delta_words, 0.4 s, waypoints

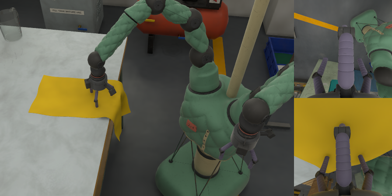R -181 1207 1103, 0 100 0, 16 0 99, 102. L 351 982 640, 0 100 0, -64 0 77, 102. Camera 2027, 3 73 68, 100 -4 0

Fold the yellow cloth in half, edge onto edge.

R left 76 down 2 away 7 tipaway 0 close 1 L right 0
